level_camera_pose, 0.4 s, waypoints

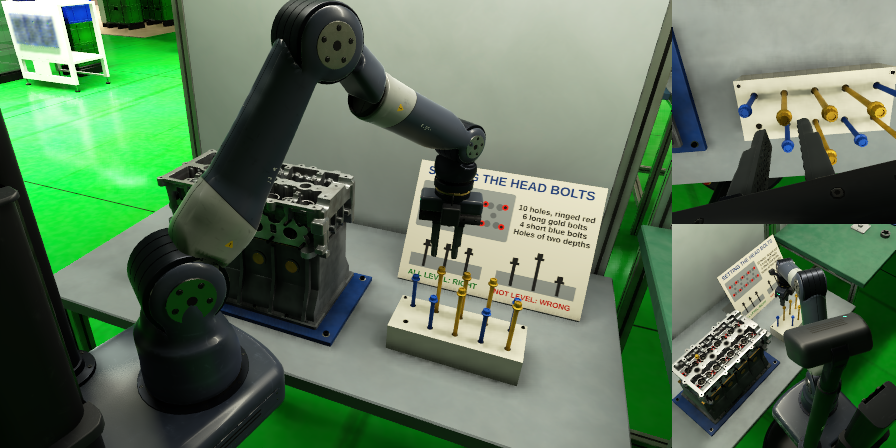R 216 508 821, 0 100 0, 98 0 -20, 27. Base. Camera 718, 1 48 88, 100 -1 0
R554627455500600500598500480027 B500500500

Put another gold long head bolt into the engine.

R554632455
